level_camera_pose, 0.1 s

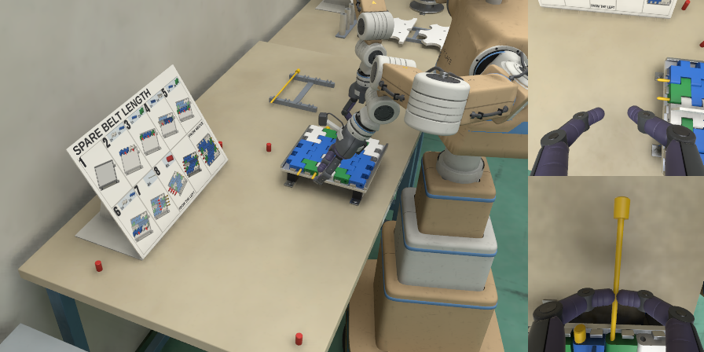R 276 920 1408, 0 100 -1, 91 0 -41, 1, tips 0 -10 129, 0 8 130. L 129 826 1077, -48 87 13, 25 0 97, 28, tips 0 22 146, 0 -22 146. Base. Camera 1830, 0 61 79, 100 0 0
R569730602500600499591500459001t500500500i500500500 L532707519452587513525500597028t500500500i500500500 B500500500

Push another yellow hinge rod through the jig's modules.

R568730600500600499591500459000t500502499i500497498
